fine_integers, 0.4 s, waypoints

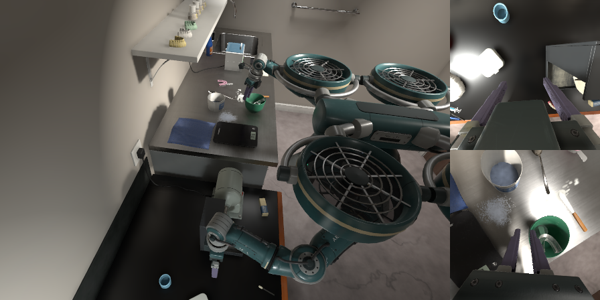R 362 -513 1031, 16 -23 -96, -57 -82 11, 20. L 397 295 894, 0 0 -100, 0 -100 0, 80. Camera 384 592 1694, 4 -71 -70, -99 -12 6
36204,-51291,103091,28152,-8561,3282,1989,39705,29517,89380,-31416,2,5,8000

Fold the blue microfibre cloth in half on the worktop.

47073,-44621,100676,28501,-4203,9858,1989,39703,29509,89369,-31416,3,0,8000
